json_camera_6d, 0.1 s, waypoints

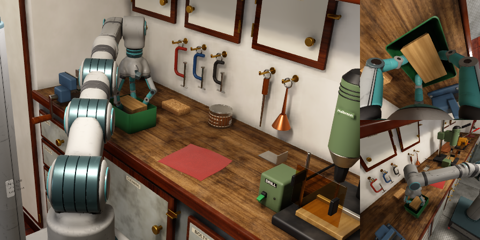R -175 -72 1767, -5 90 43, -95 -18 25, 75, tips 0 -43 177, 54 29 179, -34 14 176. Camera 758, 5 -91 -41
{"arm": {"position": [-0.175, -0.072, 1.767], "rotation": [-0.301, 0.400, -0.866, -0.952, -0.177, 0.249], "gripper": 0.075, "thumb": [0.000, -0.043, 0.177], "index": [0.054, 0.029, 0.179], "middle": [-0.034, 0.014, 0.176]}}

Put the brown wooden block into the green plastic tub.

{"arm": {"position": [-0.176, -0.057, 1.774], "rotation": [-0.300, 0.398, -0.867, -0.952, -0.177, 0.248], "gripper": 0.060, "thumb": [0.000, -0.034, 0.174], "index": [0.023, 0.011, 0.170], "middle": [-0.017, 0.018, 0.171]}}
